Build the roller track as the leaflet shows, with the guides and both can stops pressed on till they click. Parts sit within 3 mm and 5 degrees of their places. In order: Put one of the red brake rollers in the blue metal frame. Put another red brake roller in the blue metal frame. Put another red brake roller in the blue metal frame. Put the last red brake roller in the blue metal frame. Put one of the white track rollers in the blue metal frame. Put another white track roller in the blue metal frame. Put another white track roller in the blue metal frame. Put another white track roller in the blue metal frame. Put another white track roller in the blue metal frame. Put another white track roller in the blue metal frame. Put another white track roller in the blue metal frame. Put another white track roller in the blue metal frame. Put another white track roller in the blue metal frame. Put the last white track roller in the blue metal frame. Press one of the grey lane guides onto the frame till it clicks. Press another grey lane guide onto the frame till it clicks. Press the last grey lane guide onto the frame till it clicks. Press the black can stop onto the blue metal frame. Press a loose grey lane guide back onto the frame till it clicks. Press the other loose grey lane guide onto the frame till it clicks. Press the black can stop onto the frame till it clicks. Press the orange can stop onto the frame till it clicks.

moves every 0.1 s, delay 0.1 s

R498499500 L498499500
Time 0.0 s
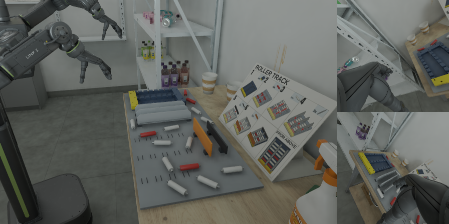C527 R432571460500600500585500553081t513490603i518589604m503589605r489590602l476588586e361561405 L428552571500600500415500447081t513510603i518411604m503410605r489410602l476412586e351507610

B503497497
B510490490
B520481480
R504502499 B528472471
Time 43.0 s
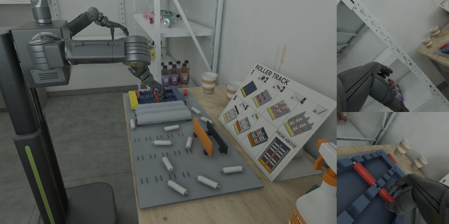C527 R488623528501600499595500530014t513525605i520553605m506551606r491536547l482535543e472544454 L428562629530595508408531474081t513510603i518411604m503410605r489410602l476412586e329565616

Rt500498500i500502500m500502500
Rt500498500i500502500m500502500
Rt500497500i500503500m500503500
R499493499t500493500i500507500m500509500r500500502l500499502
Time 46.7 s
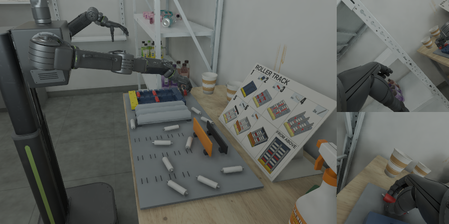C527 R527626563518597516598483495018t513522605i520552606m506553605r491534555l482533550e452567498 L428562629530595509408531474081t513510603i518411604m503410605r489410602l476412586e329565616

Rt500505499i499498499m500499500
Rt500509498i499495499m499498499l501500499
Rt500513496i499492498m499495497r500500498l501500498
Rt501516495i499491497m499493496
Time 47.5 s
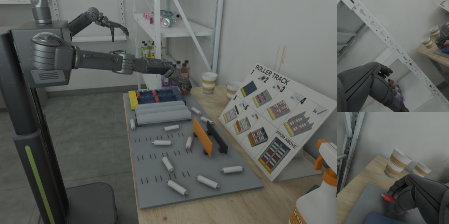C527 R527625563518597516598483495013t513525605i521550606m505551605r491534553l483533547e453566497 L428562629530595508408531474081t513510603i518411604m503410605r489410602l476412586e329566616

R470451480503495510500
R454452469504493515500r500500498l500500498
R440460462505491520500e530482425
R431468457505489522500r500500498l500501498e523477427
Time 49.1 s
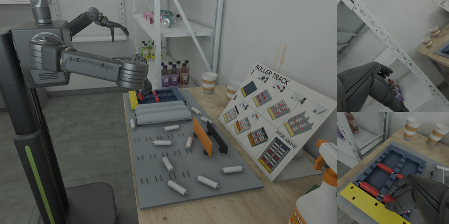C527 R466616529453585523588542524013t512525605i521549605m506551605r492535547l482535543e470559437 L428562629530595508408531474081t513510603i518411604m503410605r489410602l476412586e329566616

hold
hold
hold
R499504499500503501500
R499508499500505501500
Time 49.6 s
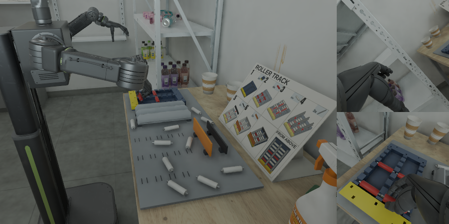C527 R466617528453585523588542523013t512525605i521549605m506551605r492535547l482535543e470559437 L428562629530595508408531474081t513510603i518411604m503410605r489410602l476412586e329566616

R499510498500505501500
R500510498
R500507496499501500500
R500506495496500499500
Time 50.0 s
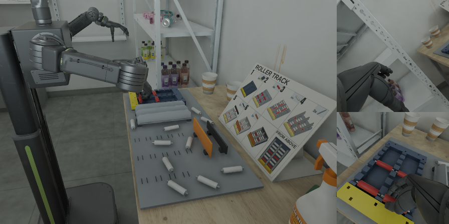C527 R466620528453585525588543519013t512525605i521549605m506551605r492535547l482535543e469561437 L428562629530595508408531474081t513510603i518411604m503410605r489410602l476412586e329566616

R500505496492500498500
R499506499488500497500t503515496r500501499e505489522
R499505501488500497500e506483526
R499503501490500497500e505483524
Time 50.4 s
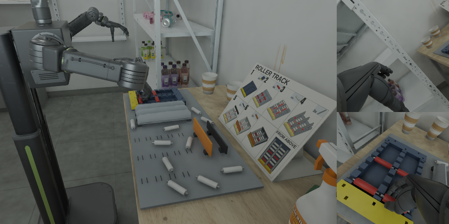C527 R466622528455588516589543515013t513525605i521549606m506551605r492536547l482535543e471559442 L428562629530595508408531474081t513510603i518411604m503410605r489410602l476412586e329566616

R499501500493500498500
hold
hold
hold
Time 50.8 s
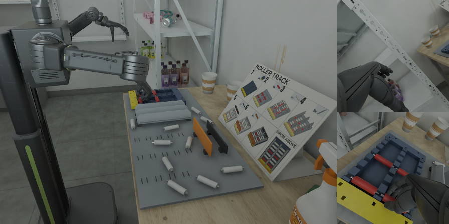C527 R466622528457589511590542512013t513525605i521549606m506551605r492536547l482535543e471556446 L428562629530595509408531474081t513510603i518411604m503410605r489410602l476412586e329565616

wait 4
R499500499
hold
hold
Rt501507498i499496499m500497499e501496501
Rt501500500i500499500m500499500
Rt500499500i500501500m500501500
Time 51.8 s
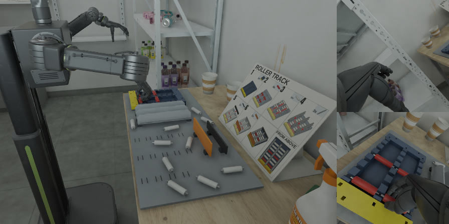C527 R466622528457589510590542512014t513524605i521550606m506551605r492536547l482535543e472555446 L428562629530595509408531474081t513510603i518411604m503410605r489410602l476412586e329566616

Rt500499500i500502500m500502500
Rt500498500i500502500m500503500
Rt500497500i500503500m500503500
Rt500493500i500509500m500508500r500499503l500498502
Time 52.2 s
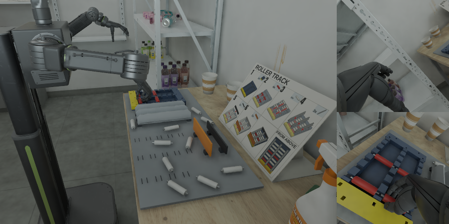C527 R466622528457589510590542512018t513522605i521552606m506554606r492536547l482535543e472555447 L428562629530595508408531474081t513510603i518411604m503410605r489410602l476412586e329566616

R500498499t500493500i499510500m500508500l500499502e500496502
R501490498t499496499r500498506l501498504e501487501
R506482496500499499500r500499503l500500503e501482499
R522476490499496495500l500500502e501479492
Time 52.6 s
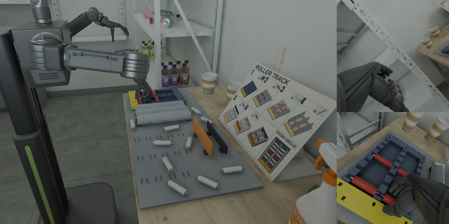C527 R466621528457590510590542512034t513516605i520562606m506562606r492534551l482533546e472552446 L428562629530595509408531474081t513510603i518411604m503410605r489410602l476412586e329565616

R542474484499492491500r500500502l500500501e500479483
R560475477498489487500l500500501e499480477
R571476473498486485500l500500501e497480475
R578479471499485484500r500500502l501499502e497489477
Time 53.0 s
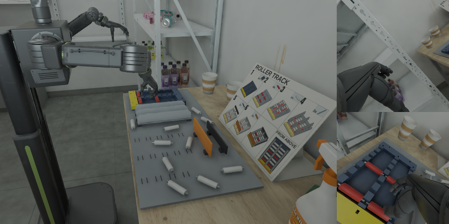C527 R480613523465594506592533520034t512516604i520562606m506562606r492534554l482534548e472545440 L428562629530595508408531474081t513510603i518411604m503410605r489410602l476412586e329566616

R580481470499485483500e496495477
R581484468500485482500l500500501e496498479
R581487467500485482500l500500501
R582490466501486483500
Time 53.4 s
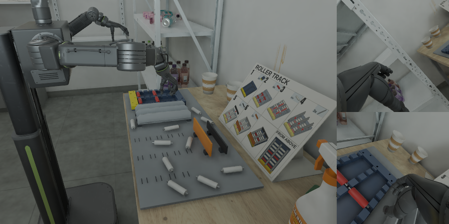C527 R507608513482598500592517535034t512516604i520562606m506562606r492534555l482533550e470544433 L428562629530595509408531474081t513510603i518411604m503410605r489410602l476412586e329566616

R579495468502487484500
R565510473502490487500
R547525480
R526532488501497495500
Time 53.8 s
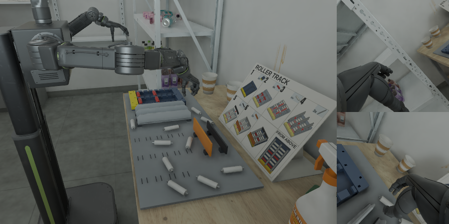C527 R531608504497600500588503548034t512516604i520562606m506562606r492534555l482533550e470548432 L428562629530595509408531474081t513510603i518411604m503410605r489410602l476412586e329566616

R512531494
R503522498
hold
hold
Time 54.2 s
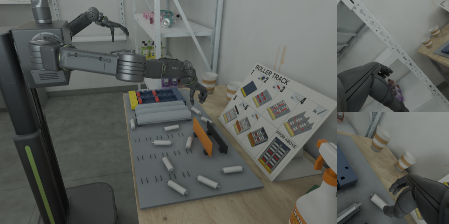C527 R536616502500600500587500550034t512516604i520562606m506562606r492534555l482533550e470552434 L428562629530595509408531474081t513510603i518411604m503410605r489410602l476412586e329566616

hold
hold
R499500499
hold
hold
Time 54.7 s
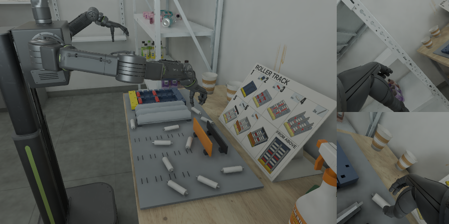C527 R536617502500600500587500550034t512516604i520562606m506562606r492534555l482533550e470553434 L428562629530595509408531474081t513510603i518411604m503410605r489410602l476412586e329566616

R498506499t500502500i500497499m499498499e500500502
R498513498500501500500t501507499i499495499m499496499r500500499l500500499
R498519498t500501500i500498500m500499500r499500500l500500499
R498521498i500501500l501500500
R498518499r500500501l500500501
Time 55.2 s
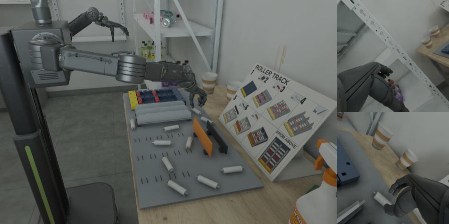C527 R536622502500600500587500549028t513519604i520559605m505560605r491534555l482533550e470555435 L428562629530595509408531474081t513510603i518411604m503410605r489410602l476412586e329566616

R499513499t500499500
hold
R499503499
hold
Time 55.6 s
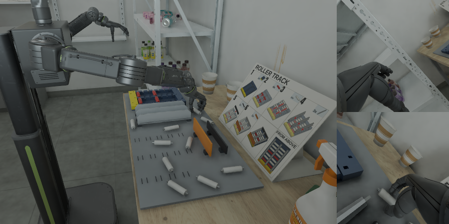C527 R536626502500600500587500549031t513517604i520561605m506561605r492534556l482533550e470557436 L428562629530595509408531474081t513510603i518411604m503410605r489410602l476412586e329566616

hold
hold
R499500499t500505500i500496500m500495500
hold
Ri500496500m500495500
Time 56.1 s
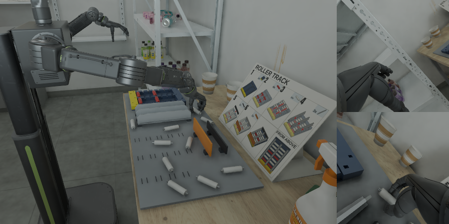C527 R536626502500600500587500549024t513521604i520558605m506557605r492534556l482533550e470557436 L428562629530595509408531474081t513510603i518411604m503410605r489410602l476412586e329566616

Rt500503500i500496500m500495500
Rt500503500i500496500m500495500
Rt500503500i500496500m500495500
Rt500503500i500496500m500495500
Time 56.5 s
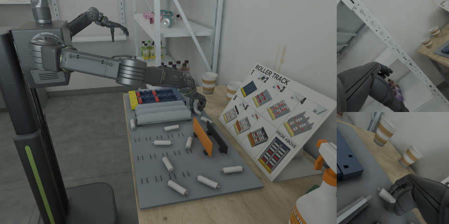C527 R536626502500600500587500549017t513524604i520554605m506552606r492534556l482533550e470557436 L428562629530595509408531474081t513510603i518411604m503410605r489410602l476412586e329566616

Rt500499500i500495500m500500499
Rt500501500i500499500m500498499
Rt500506499i500499500m499496499r500500499l500500499
R499495499t501511497i499498498m499494498r500500497l501500498
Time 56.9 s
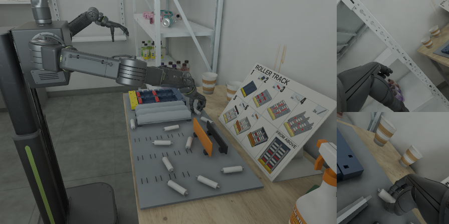C527 R536626502500600500587500549016t513523605i520551606m506551605r492534556l482533550e470557436 L428562629530595509408531474081t513510603i518411604m503410605r489410602l476412586e329566616

R499485499t501514496i499495498m499493497
R494473507502502498500t501512496r500500498l501500498
R485462520505505496500r500500498l501500498
R474459537508508492500r500500498e501485499
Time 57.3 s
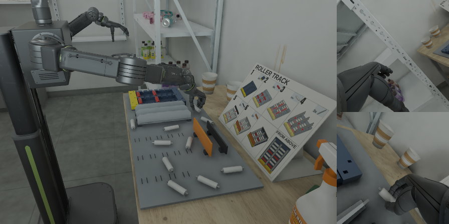C527 R534620504502600502588498547013t513525604i520551605m505550605r492534553l483533548e470554434 L428562629530595509408531474081t513510603i518411604m503410605r489410602l476412586e329566616

R465462553511511489500i499494498r500500498l500500498e503493511
R457470566513513487500e504502524
R453478574515514485500t500512497r500500498l500500498e504512537
R451486578515515484500e502521550
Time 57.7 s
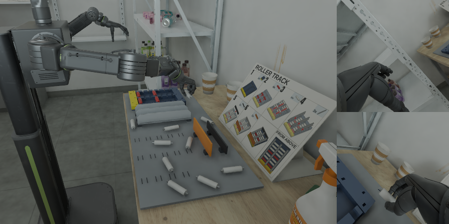C527 R524610520514598511592483536013t513525604i520551605m505550605r492534551l482533546e471552437 L428562629530595509408531474081t513510603i518411604m503410605r489410602l476412586e329566616

R450492579515515484500r500500498l500501498e498527562
R453501573513513485500e493530568
R459513562510510488500e489528563
R470522544507507492500r500501499l500501499
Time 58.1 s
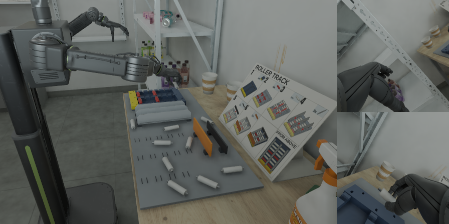C527 R510608546532592522591464518013t513525604i520551605m505550605r492534549l482534544e471559454 L428562629530595509408531474081t513510603i518411604m503410605r489410602l476412586e329565616

R482527525
R491523510
hold
R499506499r499501499l500501500
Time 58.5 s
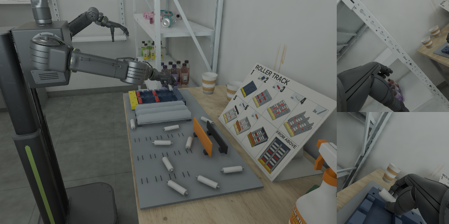C527 R505616555538589524590458512013t513525604i520551605m505550605r492535548l482534543e467567467 L428562629530595508408531474081t513510603i518411604m503410605r489410602l476412586e329566616

R499502499
hold
hold
hold
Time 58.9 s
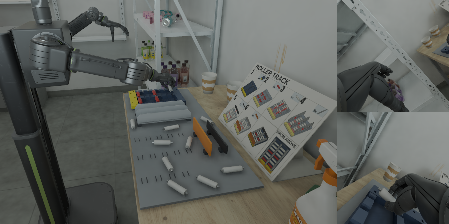C527 R505617555538589524590458512013t513525604i520551605m505550605r491536547l482535543e467568467 L428562629530595508408531474081t513510603i518411604m503410605r489410602l476412586e329566616

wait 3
R500499498
hold
hold
R499502498498499499500
R499506499497499498500
R499509499
R499509499498499499500
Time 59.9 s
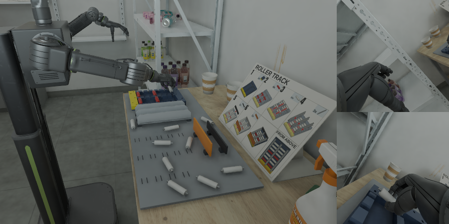C527 R505618555539589523590458513013t513525604i520551605m505550605r491536547l482535543e467568468 L428562629530595509408531474081t513510603i518411604m503410605r489410602l476412586e329566616

R500507497497499500500
R500504496496499499500
R500503496492500498500
R500503498489500497500
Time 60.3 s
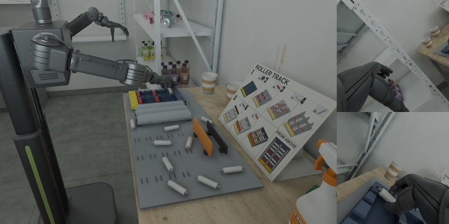C527 R505621554539590520589457515013t513525604i520551605m505550605r491536547l482535543e466569468 L428562629530595508408531474081t513510603i518411604m503410605r489410602l476412586e329566616

R499502500488500497500e497494516
R499501501490500498500
R499500500493500499500t499512496m501494498r500501500
hold
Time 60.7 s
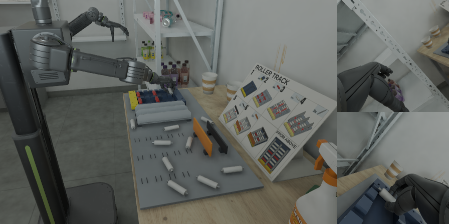C527 R505622554542590510588457520013t513525604i520551605m505550605r491536547l482535543e466568472 L428562629530595508408531474081t513510603i518411604m503410605r489410602l476412586e329565616

hold
hold
hold
Rt500506499i500497499m499497499
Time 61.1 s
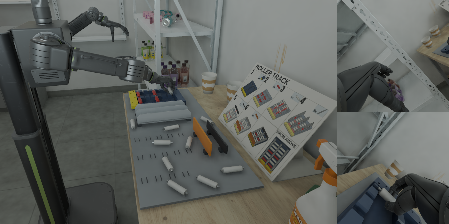C527 R505622554542590507588457522013t513525604i520551605m506550606r491536547l482535543e465568473 L428562629530595509408531474081t513510603i518411604m503410605r489410602l476412586e329565616

Rt501500500i499500500m500499500
R499498498t500499500i500501500m500501500
Rt500499500i500502500m500502500
Rt500499500i500502500m500503500
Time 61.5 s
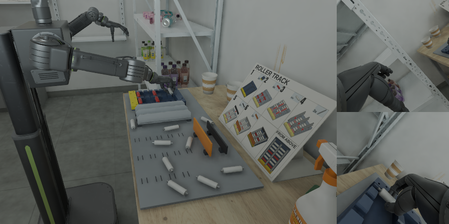C527 R505622554542590507588457522016t513523604i520552605m506551606r491536547l482535543e466567473 L428562629530595508408531474081t513510603i518411604m503410605r489410602l476412586e329565616

Rt500498500i500503500m500503500
Rt500492500i500508500m500511499r500498502l500498502
R500498499t500493500i500508500m500509499r500499502l500499502
R500490498t500496500r500498505l501498504
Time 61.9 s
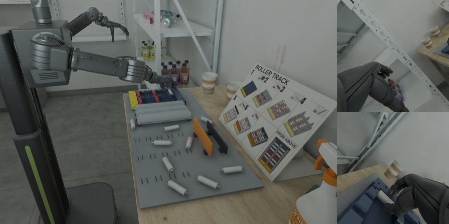C527 R505621554542590507588457522024t513520604i520556605m506556606r491536548l482535543e466567473 L428562629530595509408531474081t513510603i518411604m503410605r489410602l476412586e329565616

R500480494m499502500r500500504l500500503
R502471479500500502500i500501500r500500502l500500502
R506467459500499503500r500500502l500500501e516475458
R508469438499498505500l500500501
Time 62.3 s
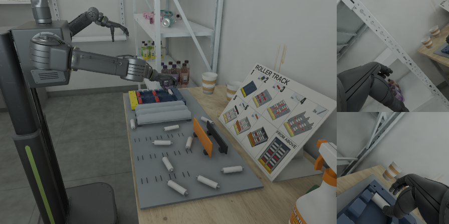C527 R505617552542591507588458522034t513516604i520562605m505563605r491535552l482534547e467565470 L428562629530595508408531474081t513510603i518411604m503410605r489410602l476412586e329565616

R510473423499498507500r500500502l500500501
R510479414499498508500r500500502l500500501e504477414
R509483411498498508500e495479411
R507487409498498508500l501500501e486480412
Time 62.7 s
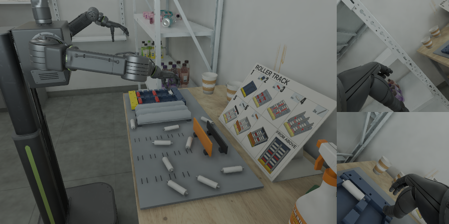C527 R508608531536593507590464524034t513516604i520562605m505563605r492534554l481534548e471557447 L428562629530595508408531474081t513510603i518411604m503410605r489410602l476412586e329566616

R506490409498498509500e478480415
R505493408498498509500e469482416
R503496407498498509500l500499501e461485420
R501497407498497508500e454487425
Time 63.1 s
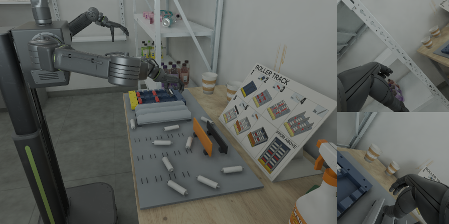C527 R510604502527596506592472527034t513516604i520562605m505563605r492534555l482534549e465551420 L428562629530595508408531474081t513510603i518411604m503410605r489410602l476412586e329566616

R499498407498497508500
R496500408498498508500
R495500409498498508500
R494502409498498508500
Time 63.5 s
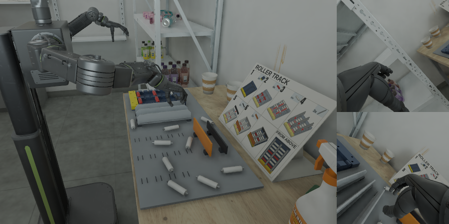C527 R510604472519598504593481531034t513516604i520562605m505563605r492534555l482533550e449547396 L428562629530595508408531474081t513510603i518411604m503410605r489410602l476412586e329566616

R493503409498498508500
R491505409498498508500
R489507410498498507500
R487510411498498506500
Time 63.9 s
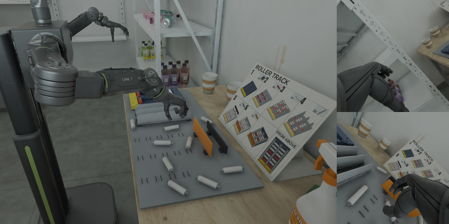C527 R508605443509600503594490533034t513516604i520562605m505563605r492534555l482533550e430547382 L428562629530595508408531474081t513510603i518411604m503410605r489410602l476412586e329566616

R486514413498498506500
R485518421498498505500
R486521434e474504494
R489523455499499502500
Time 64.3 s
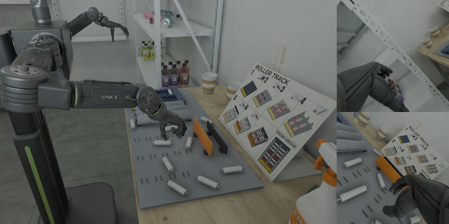C527 R503610412502600501593498536034t513516604i520562605m505563605r492534555l482533550e413548376 L428562629530595509408531474081t513510603i518411604m503410605r489410602l476412586e329566616

R493522474
R496515489
R498508496
hold
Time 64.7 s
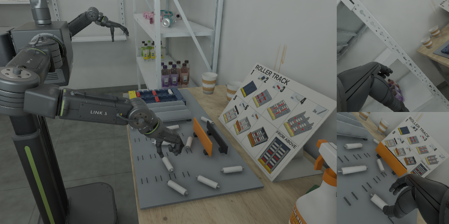C527 R501617403501600501593499536034t513516604i520562605m505563605r492534555l482533550e412549376 L428562629530595509408531474081t513510603i518411604m503410605r489410602l476412586e330566617

hold
R499500500
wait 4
R499499502
hold
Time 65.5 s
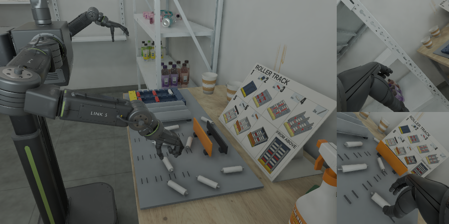C527 R501617403501600500593499536034t513516604i520562605m505563605r492534555l482533550e412549376 L428562629530595509408531474081t513510603i518411604m503410605r489410602l476412586e330566617

hold
hold
hold
R498507501t500502500m500499500
R497514501t500507499i500498500m500497499r500500499l501500499
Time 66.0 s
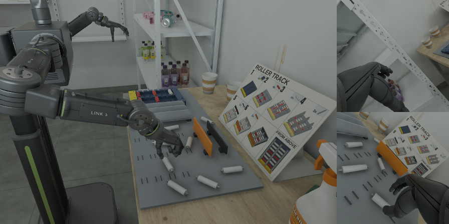C527 R500618404501600500593499536033t513516604i520562605m505563605r492534555l482533550e412549376 L428562629530595509408531474081t513510603i518411604m503410605r489410602l476412586e330566617

R497519501t500502500i500500501m500499500r500499500l501500500
R498521501t500505499i500497500m500498500r500500499l500500499
R498518501t500498501i500499500m500500501r500500501l500500501
R499513500
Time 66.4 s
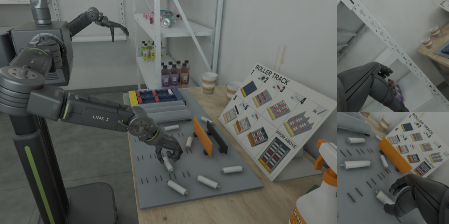C527 R500624404501600500593499536027t513521604i520560605m505560605r492534555l482533550e414549376 L428562629530595509408531474081t513510603i518411604m503410605r489410602l476412586e330566617

R499507500i500501500
R499503500t500499500
hold
hold
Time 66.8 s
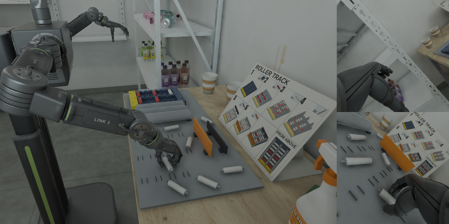C527 R500626404501600500593499536030t513518605i520561605m505561606r492534556l482533551e415549376 L428562629530595509408531474081t513510603i518411604m503410605r489410602l476412586e330566617

hold
Rt500506500i500495500m500494500
R499500500
Rt500506500i500495500m500494500
Rt500505500i500495500m500494500
Rt500505500i500495500m500494500
